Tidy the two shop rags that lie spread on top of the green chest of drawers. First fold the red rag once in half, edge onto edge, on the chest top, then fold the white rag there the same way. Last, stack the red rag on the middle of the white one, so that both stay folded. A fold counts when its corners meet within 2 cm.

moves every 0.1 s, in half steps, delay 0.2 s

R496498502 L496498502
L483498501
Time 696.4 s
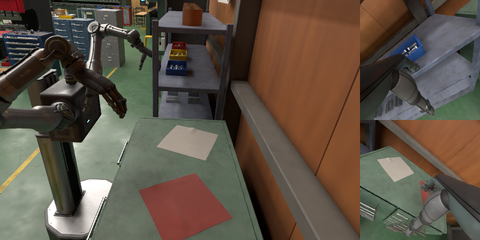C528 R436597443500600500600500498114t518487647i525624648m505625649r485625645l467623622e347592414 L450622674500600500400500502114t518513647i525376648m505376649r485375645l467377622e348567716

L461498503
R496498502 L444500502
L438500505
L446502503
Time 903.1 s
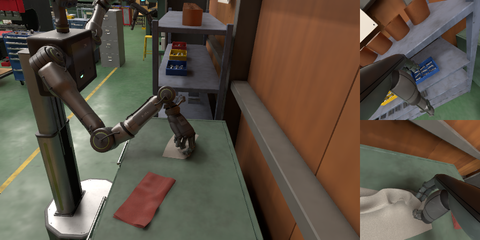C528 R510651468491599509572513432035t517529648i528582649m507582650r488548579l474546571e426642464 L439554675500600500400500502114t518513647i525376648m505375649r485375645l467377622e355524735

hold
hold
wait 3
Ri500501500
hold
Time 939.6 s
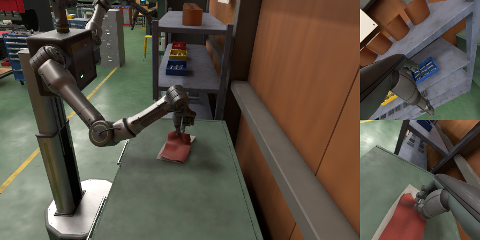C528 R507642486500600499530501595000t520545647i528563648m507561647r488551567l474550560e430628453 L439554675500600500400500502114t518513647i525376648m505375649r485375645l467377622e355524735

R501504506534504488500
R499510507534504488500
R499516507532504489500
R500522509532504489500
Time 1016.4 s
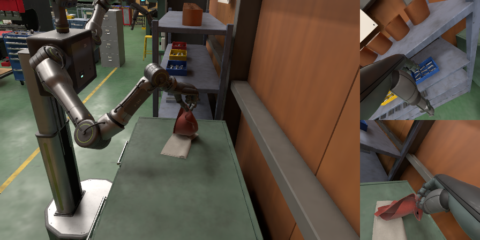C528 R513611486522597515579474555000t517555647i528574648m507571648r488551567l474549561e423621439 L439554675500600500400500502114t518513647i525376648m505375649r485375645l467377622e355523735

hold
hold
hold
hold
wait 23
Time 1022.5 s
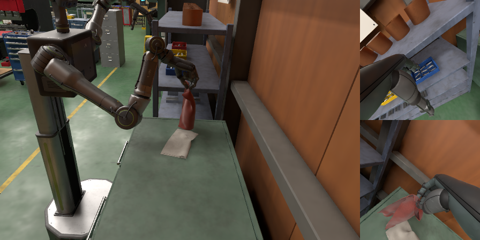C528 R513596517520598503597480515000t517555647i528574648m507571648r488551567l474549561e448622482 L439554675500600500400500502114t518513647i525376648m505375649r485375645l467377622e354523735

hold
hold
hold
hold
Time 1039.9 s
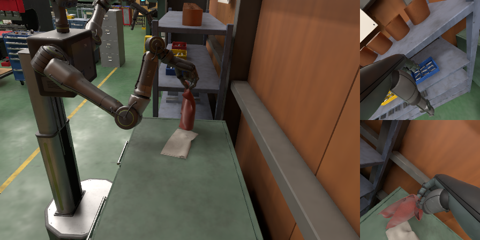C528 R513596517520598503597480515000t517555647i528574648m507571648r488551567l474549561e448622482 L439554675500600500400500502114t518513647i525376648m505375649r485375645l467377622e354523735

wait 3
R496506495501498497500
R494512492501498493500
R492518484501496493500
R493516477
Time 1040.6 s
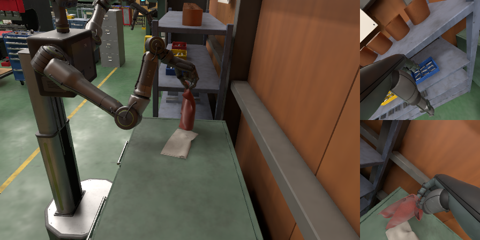C528 R513597517521598503596479516000t517555647i528574648m507571648r488551567l474549561e448623482 L439554675500600500400500502114t518513647i525376648m505375649r485375645l467377622e354523735

R493514470501496497500
R492512468
R493512470
R493512470502498499500
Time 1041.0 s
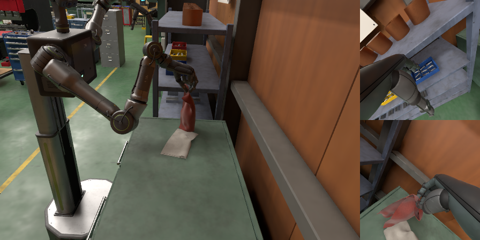C528 R513600514524597504596476517000t517555647i528574648m507571648r488551567l474549561e444626477 L439554675500600500400500502114t518513647i525376648m505375649r485375645l467377622e354523735

R494518474
R495518476500496500500
R496518482
R498514486
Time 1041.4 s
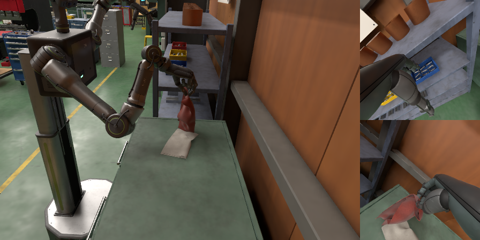C528 R512602509524597505595476518000t517555647i528574648m507571648r488551567l474549561e441627471 L439554675500600500400500502114t518513647i525376648m505375649r485375645l467377622e355524735

hold
R497504495
R496500497
hold
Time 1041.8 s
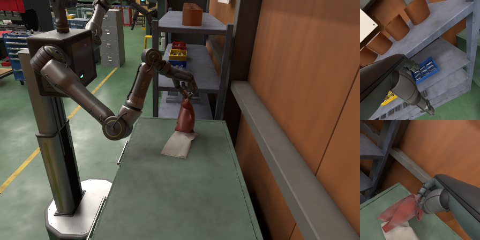C528 R512605507523597505595476520000t517555647i528574648m507571648r488551567l474549561e439629468 L439554675500600500400500502114t518513647i525376648m505375649r485375645l467377622e355524735

hold
hold
hold
hold
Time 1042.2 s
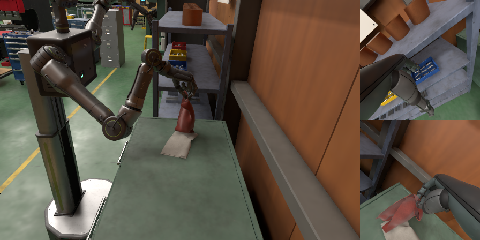C528 R512605507523597505595476520000t517555647i528574648m507571648r488551567l474549561e439629468 L439554675500600500400500502114t518513647i525376648m505375649r485375645l467377622e355523735

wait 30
R505500496
R513502494
R523502492
R527504492
R529504491
R527504492501500497500
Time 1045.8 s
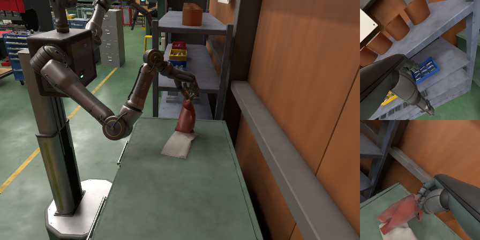C528 R515605507523597505595476520000t517555647i528574648m507571648r488551567l474549561e439629468 L439554675500600500400500502114t518513647i525376648m505375649r485375645l467377622e355524735

R523502492
R516502492
hold
hold
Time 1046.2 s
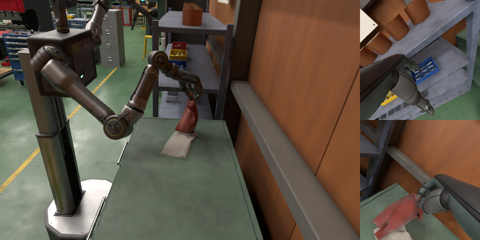C528 R520606506524597505595476520000t517555647i528574648m507571648r488551567l474549561e440628469 L439554675500600500400500502114t518513647i525376648m505375649r485375645l467377622e355524735

hold
hold
hold
hold
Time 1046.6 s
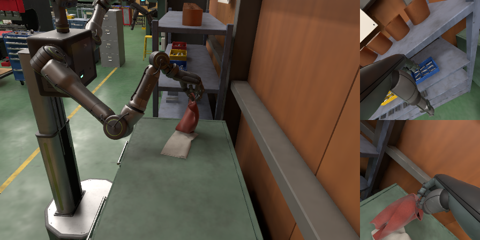C528 R521607505524597505595475520000t517555647i528574648m507571648r488551567l474549561e440628469 L439554675500600500400500502114t518513647i525376648m505375649r485375645l467377622e355524735

hold
hold
hold
hold
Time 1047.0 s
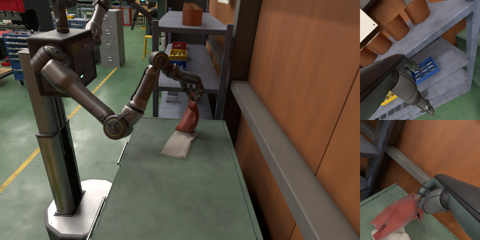C528 R521607505524597505595475520000t517555647i528574648m507571648r488551567l474549561e440628469 L439554675500600500400500502114t518513647i525376648m505375649r485375645l467377622e355524735

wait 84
R505498497
R513500499
R519500498
R522502499
R523502498
R522502501500500500500
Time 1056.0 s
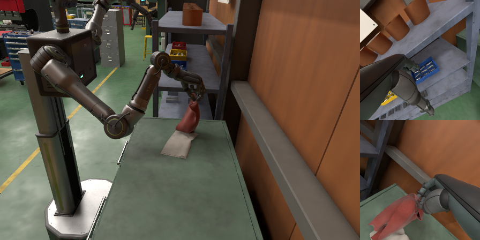C528 R522607505524597505595475520000t517555647i528574648m507571648r488551567l474549561e440628469 L439554675500600500400500502114t518513647i525376648m505375649r485375645l467377622e355524735

R520502500
R515500499
hold
hold
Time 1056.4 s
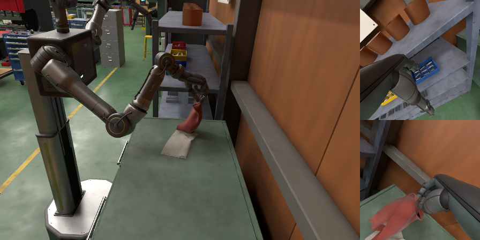C528 R527607506524597505595476520000t517555647i528574648m507571648r488551567l474549561e442627471 L439554675500600500400500502114t518513647i525376648m505375649r485375645l467377622e355524735

hold
hold
hold
hold
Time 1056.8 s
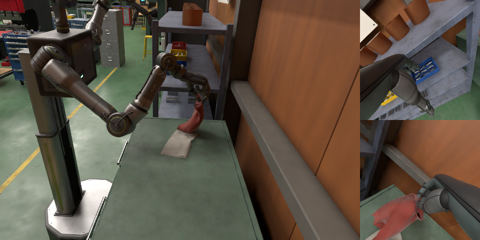C528 R528607506524597505595476520000t517555647i528574648m507571648r488551567l474549561e442626472 L439554675500600500400500502114t518513647i525376648m505375649r485375645l467377622e355524735

hold
hold
hold
hold
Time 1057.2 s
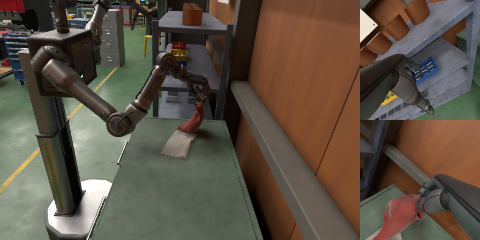C528 R528607506524597505595475520000t517555647i528574648m507571648r488551567l474549561e442626472 L439554675500600500400500502114t518513647i525376648m505375649r485375645l467377622e355524735

hold
hold
hold
hold
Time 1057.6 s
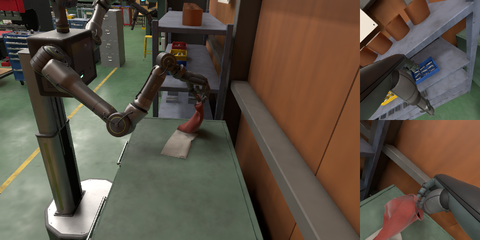C528 R528608506524597505595475520000t517555647i528574648m507571648r488551567l474549561e442626472 L439554675500600500400500502114t518513647i525376648m505375649r485375645l467377622e355524735

hold
hold
hold
hold
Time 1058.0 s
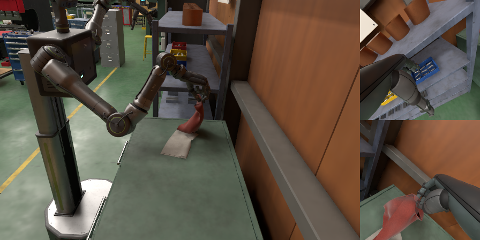C528 R528608506524597505595475520000t517555647i528574648m507571648r488551567l474549561e442626472 L439554675500600500400500502114t518513647i525376648m505375649r485375645l467377622e355524735

hold
hold
hold
hold
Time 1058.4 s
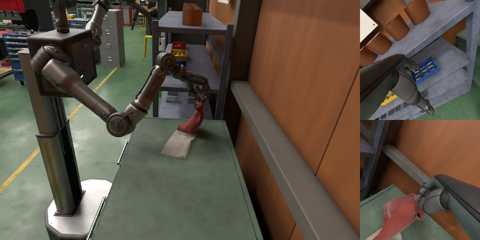C528 R528608506524597505595475520000t517555647i528574648m507571648r488551567l474549561e442626472 L439554675500600500400500502114t518513647i525376648m505375649r485375645l467377622e355524735

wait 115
R494492501
R487484506503500501500
R477470513506502499500
R467458520509504500500
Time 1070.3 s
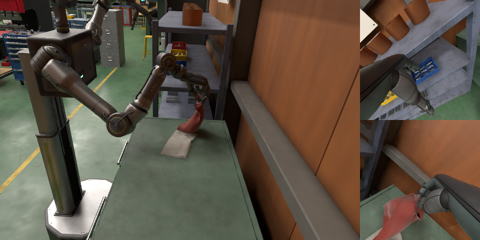C528 R528607506524597505595476520000t517555647i528574648m507571648r488551567l474549561e442626472 L439554675500600500400500502114t518513647i525376648m505375649r485375645l467377622e355524735

R463454524513508499500
R461456525513512500500
R461462525516516501500
R463466524519520502500
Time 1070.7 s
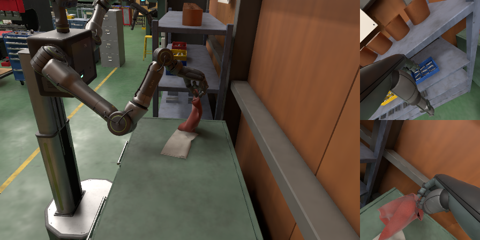C528 R524602509524597509595474517000t517555647i528574648m507571648r488551567l474549561e443624472 L439554675500600500400500502114t518513647i525376648m505375649r485375645l467377622e355524735

R465472523521524501500
R468478522522526501500
R473486517520528500500
R478492515518528500500
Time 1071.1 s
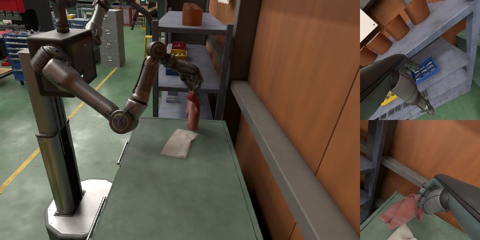C528 R518596514526595516596473503000t517555647i528574648m507571648r488551567l474549561e445624474 L439554675500600500400500502114t518513647i525376648m505375649r485375645l467377622e355524735

R483498510515528499500
R486500509514526498500
R491502504513520499500
R494500501508514498500
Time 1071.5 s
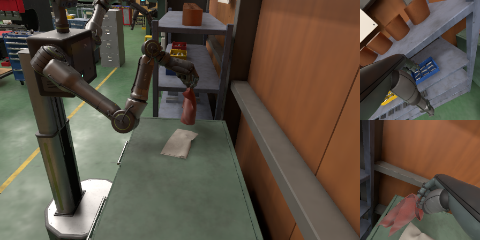C528 R514594517529593522595474485000t517555647i528574648m507571648r488551567l474549561e445626480 L439554675500600500400500502114t518513647i525376648m505375649r485375645l467377622e354523735

R495500498
hold
hold
hold
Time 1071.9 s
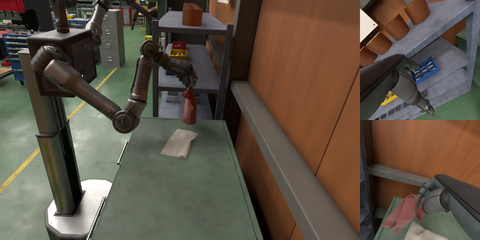C528 R514595518532591524593474474000t517555647i528574648m507571648r488551567l474549561e445628483 L439554675500600500400500502114t518513647i525376648m505375649r485375645l467377622e354523735

hold
hold
hold
hold
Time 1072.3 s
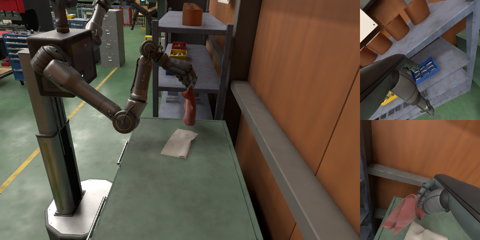C528 R514595518533591524593474474000t517555647i528574648m507571648r488551567l474549561e445629483 L439554675500600500400500502114t518513647i525376648m505375649r485375645l467377622e354523735

hold
hold
hold
hold
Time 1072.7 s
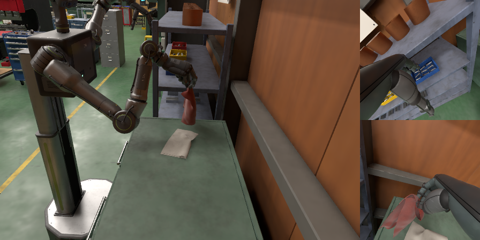C528 R514595518533591524593474474000t517555647i528574648m507571648r488551567l474549561e445629483 L439554675500600500400500502114t518513647i525376648m505375649r485375645l467377622e354523735

hold
hold
hold
hold
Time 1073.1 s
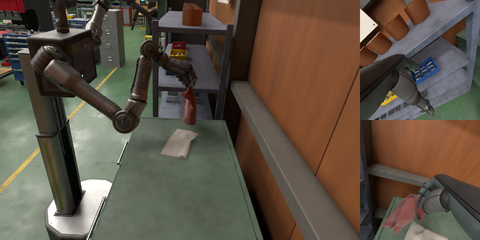C528 R514595518533591524593474474000t517555647i528574648m507571648r488551567l474549561e445629483 L439554675500600500400500502114t518513647i525376648m505375649r485375645l467377622e354523735

hold
hold
hold
hold
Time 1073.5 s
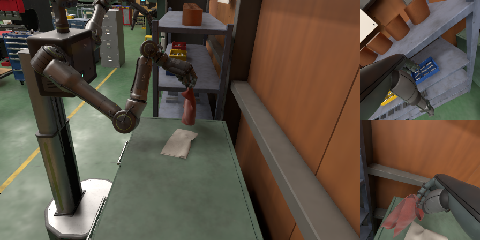C528 R514595518533591524593474474000t517555647i528574648m507571648r488551567l474549561e445629483 L439554675500600500400500502114t518513647i525376648m505375649r485375645l467377622e354523735

hold
hold
hold
hold
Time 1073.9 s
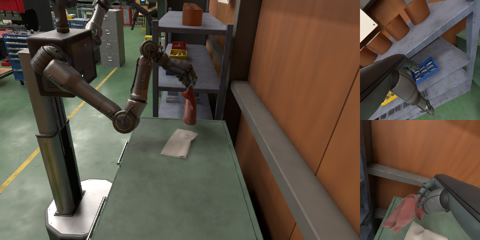C528 R514595518533591524593474474000t517555647i528574648m507571648r488551567l474549561e445629483 L439554675500600500400500502114t518513647i525376648m505375649r485375645l467377622e354523735

hold
hold
hold
hold
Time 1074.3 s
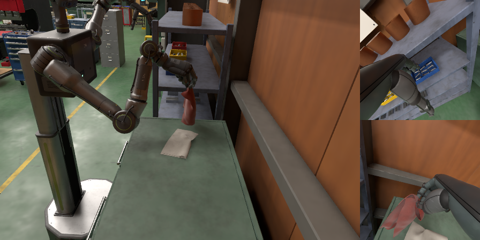C528 R514595518533591524593474474000t517555647i528574648m507571648r488551567l474549561e445629483 L439554675500600500400500502114t518513647i525376648m505375649r485375645l467377622e354523735

hold
hold
hold
hold
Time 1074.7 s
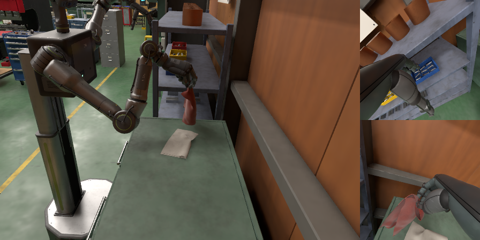C528 R514595518533591524593474474000t517555647i528574648m507571648r488551567l474549561e445629483 L439554675500600500400500502114t518513647i525376648m505375649r485375645l467377622e354523735

hold
hold
hold
hold
